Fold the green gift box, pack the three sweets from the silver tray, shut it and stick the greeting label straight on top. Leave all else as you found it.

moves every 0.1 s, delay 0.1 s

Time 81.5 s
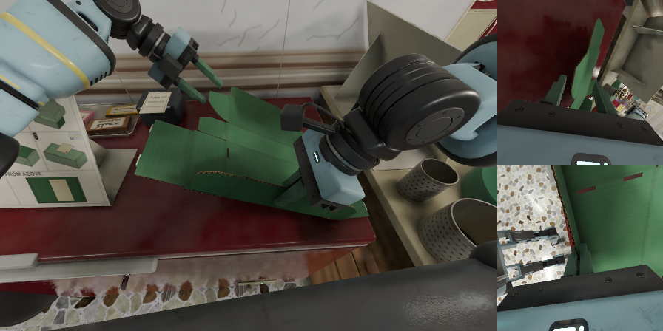C552 R514577286452587497495500600002e617534287 L480567352567574502574433506051e412542283 E492552

L514515500500500500500
L512515500
L508510500500500500497
L505507500
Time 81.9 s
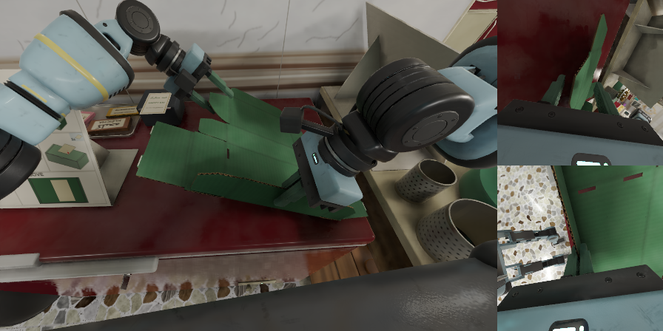C552 R514577286452587497495501600002e617534287 L485573353567574502574433506055e414545284 E492552

L503503500
L501501500500500500488
hold
L501499500500500500480
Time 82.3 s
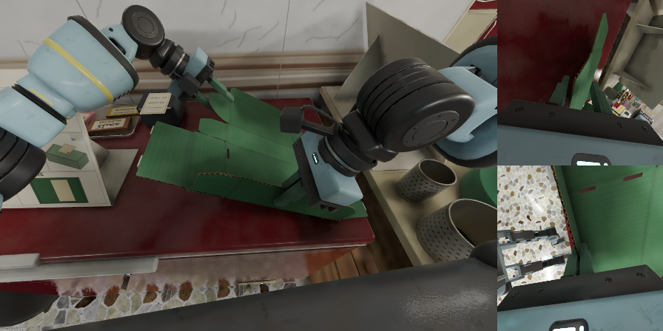C552 R514577286452587497495500600002e617534287 L485574353567574502574433506040e415546284 E492552

L502498499
L502497500500500500474
L502497500
L502498500
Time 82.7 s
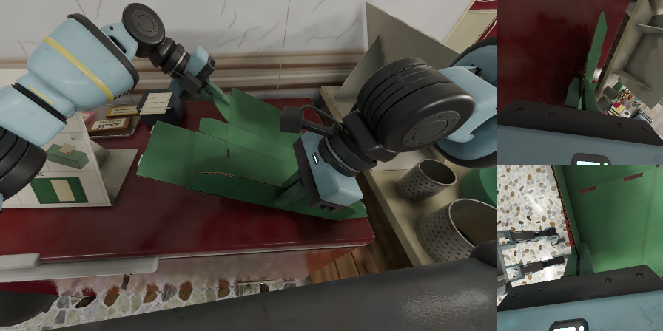C552 R514577286452587497495500600002e617534287 L486573353567574502574433506003e415545284 E492552

hold
L501500500
hold
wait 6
R498502499 L500500499502501500500
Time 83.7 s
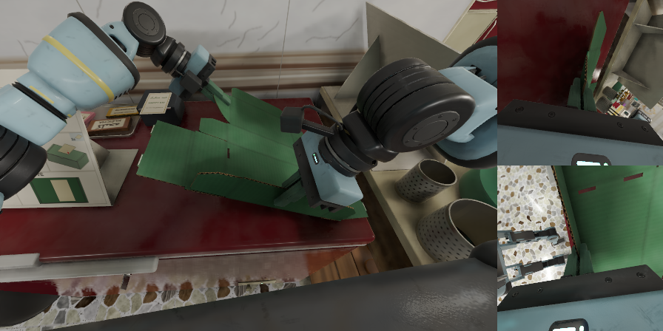C552 R514577286451587497495501600002e617534287 L487572353567574502574433506003e415545284 E492552

R495504499500499499500 L500501499504502500500
R493507499500500496500 L500501499507503500500
R493509500501500494500 L499501500509503499500
R493511499501499494500 L499501499510503499500
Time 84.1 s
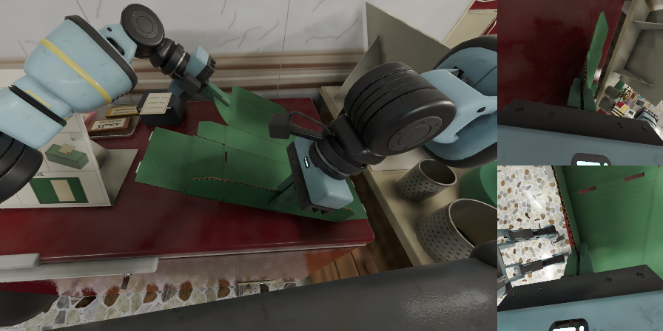C552 R511580285457590497495500600002e612533291 L486573352568573506574432497003e412547283 E492552

R493512499501499493500 L498501498510503499500
R492512499500499493500 L498501498510502499500
R492511499500500493500 L498501498511502499500e484503493
R492511499500500493500 L497500497511501498500
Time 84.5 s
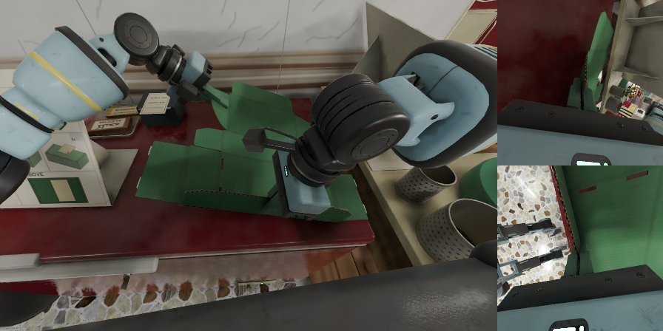C552 R508585285468595498495500600002e603532296 L485573351569571513572433483003e406549280 E492552

R493511499501499493500 L496500496511500498500
R494511499500499493500e479495509 L495500496511499498500
R495512499500499493500 L496501496511499499500
R495512499500499493500 L495502495511498499500
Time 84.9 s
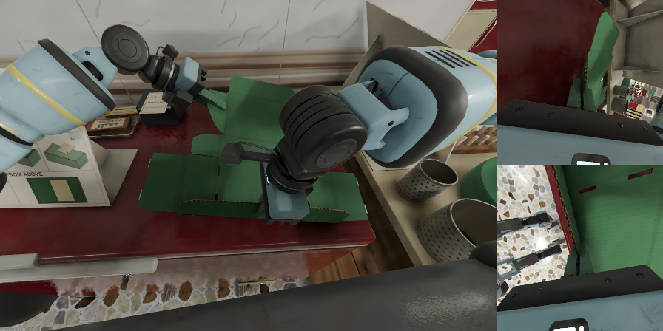C552 R506589285479598499495500600002e593530300 L484573348571567524571435471003e399551276 E492552

R495512499500499493500 L495501494511498498500
R495513499500499493500 L494502494511498497500
R496513499501499492500 L494502494511497497500
R497512499500499492500 L494503494511496498500e482504485
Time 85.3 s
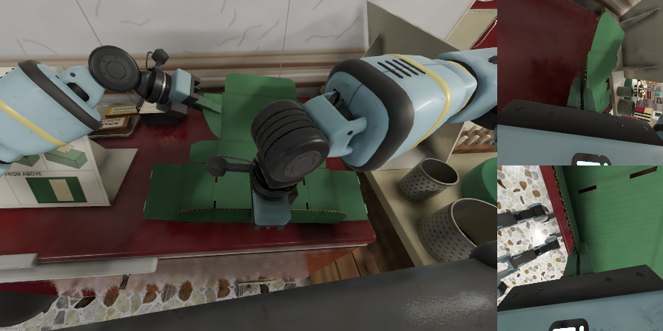C552 R504595284490600500495500600002e584530302 L481573346572560535570439463003e391555270 E492552

R498512499500499493500 L495503493511496498500
R499510499500499495500 L496502494508497498500
R499507499500499496500 L497501496505498498500
hold
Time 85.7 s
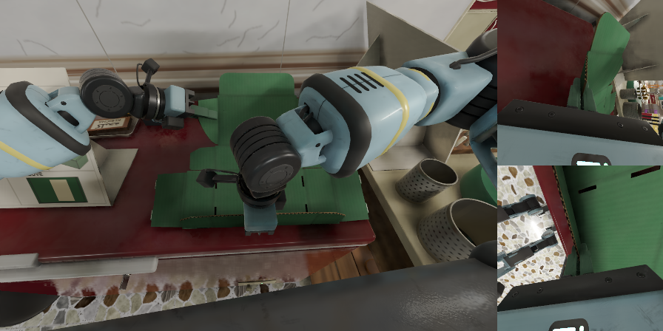C552 R503599284498600500495500600002e578531304 L479575343572554544570442458003e385557265 E492552

R500501499 L500500500502499499500
hold
hold
R499500500499499500514
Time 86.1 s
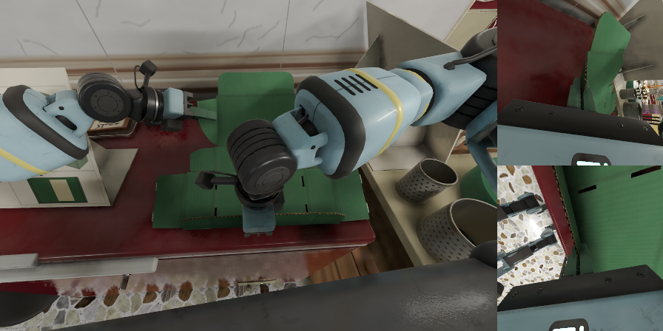C552 R503600284499600500495500600002e577531304 L479575343572553545569442457003e385557265 E492552

R499500500499499500511
hold
R500499501
R500499501500500500526
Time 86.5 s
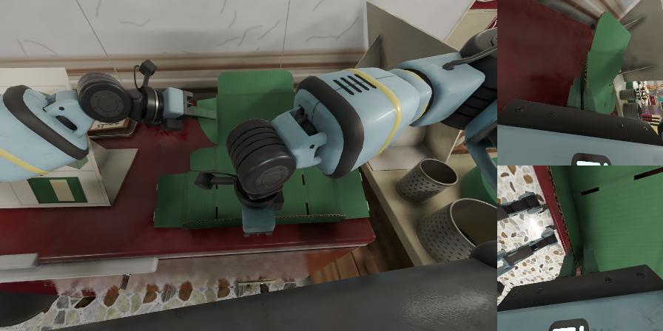C552 R503600284499600500494500600014e577532304 L479575343572552546569442458003e385557265 E492552

R500498501
R500495500500501500528
R500488500500502500500
R500481500500503499507
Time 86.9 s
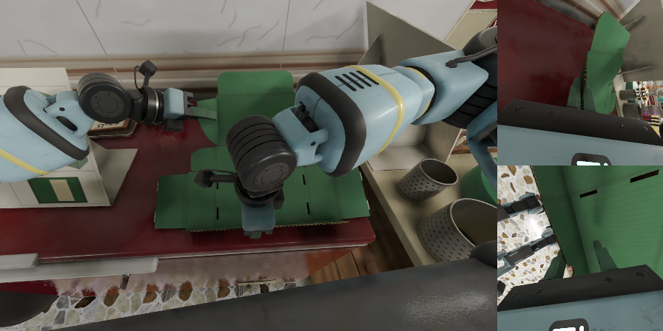C552 R503597284499600500496500600050e578530304 L479575343572552545569441458003e385557265 E492552

R500477500499505499500
R500475501499506499506
R500480503501508500500
R501487504503511501504e503487497
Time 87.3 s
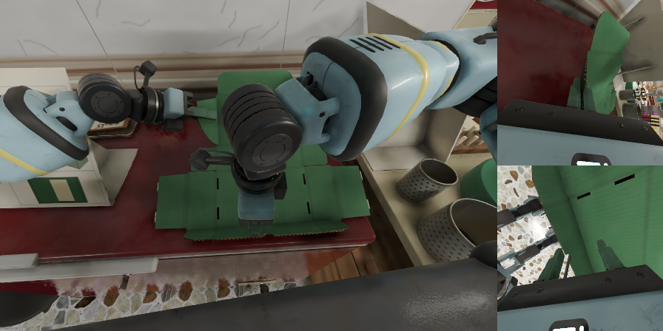C552 R503587285500600500505500600063e578525303 L479575343572552546569441458003e385557265 E492552

R501494505504513502500e504490497
R501498507505515502505
R502500507505516502500
R502499508505516502504
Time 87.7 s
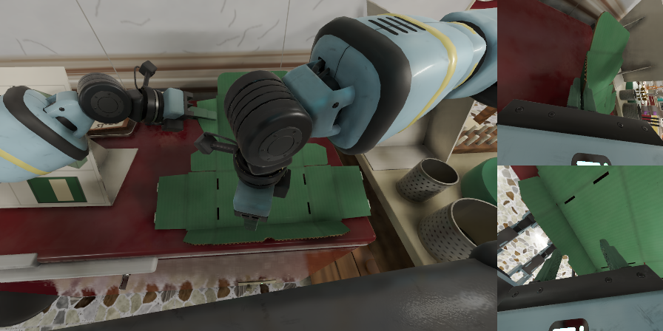C552 R504585288498600507527494596072e580521302 L479574343572552545569441458003e385557265 E492552

R502500508505515502500 L500502500501499501500
R501499508506515503505 L500505500502499502500
R501499507505516503500 L500506499503499502500
R502499507505516502505 L500507498504498502500
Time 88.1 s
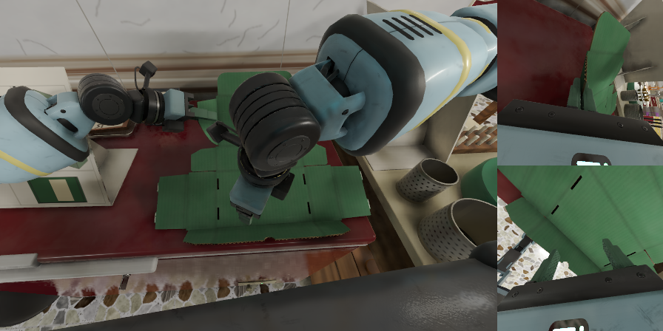C552 R504585291496599516549488586081e580520301 L479576343571552547571443458003e384557264 E492552

R502499508505515502500 L500507498505498502500
R502499507505515502504e498493499 L500507498505499503500
R502500507506516503500e497493499 L500507497505499503500
R502501506506515503504e498496499 L500507497505498503500
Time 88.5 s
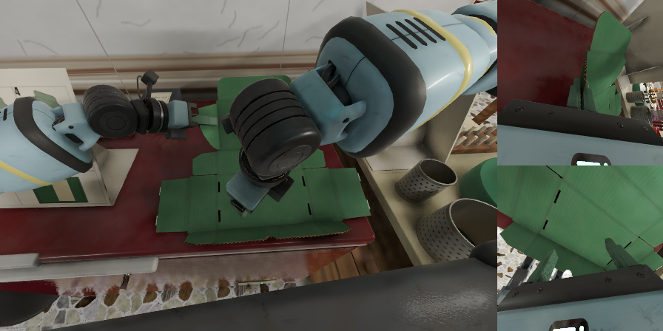C552 R505586295498597525569484571090e580519301 L479580342568551553573448456003e383559263 E492552

R502505504505515504500e499501500 L500507497
R502505503505515506504e500502500 L500503499503499501500
R502506502506514507500
R502508502506514506504
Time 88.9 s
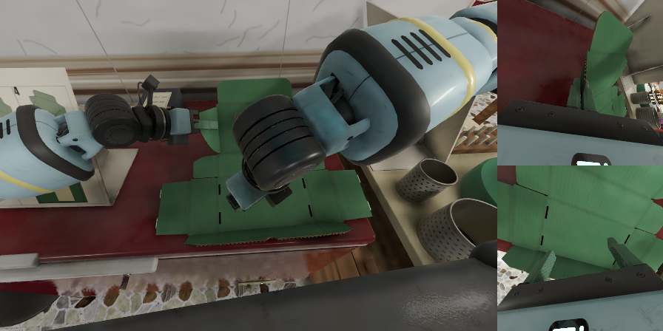C552 R506587296496594533584485552098e580518301 L479581341566551555575450456003e383560262 E492552

R502508502506514506500
R502507502505514506504 L500500500501500501500
R503507503505514506500
R503508503506514506504
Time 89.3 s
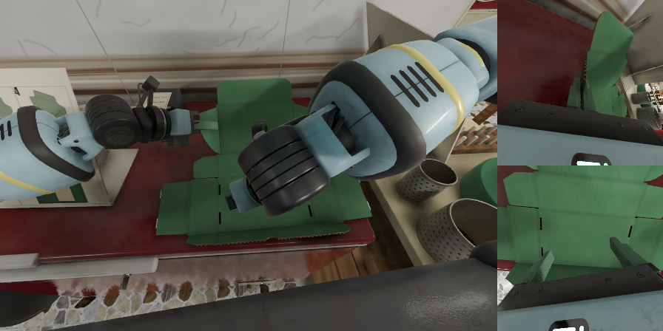C552 R507590297496591542594490531106e578521302 L479581341566551555575450456003e383560262 E492552

R503508502506514506500
R502508503505513506500
R502512504504510505500e495508502
R502516506503506503500e496509502
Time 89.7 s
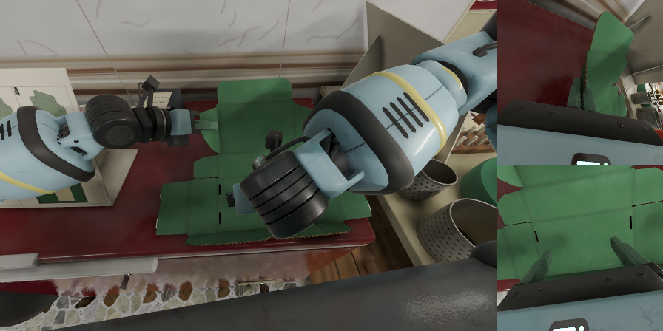C552 R508595298497587549599496512110e576525303 L479581341566551555575450456003e383560262 E492552

R502516506502504503500e500511502
R501514505502504502500
R501512504501503501500
R500508502500501501500
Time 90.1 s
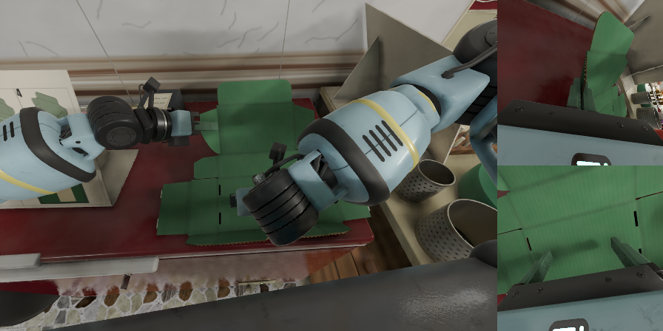C552 R509602301498586552600499506110e576530304 L479582341566551555575450456003e383560262 E492552

R500503501
hold
R500500500
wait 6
R500502499
R500507499
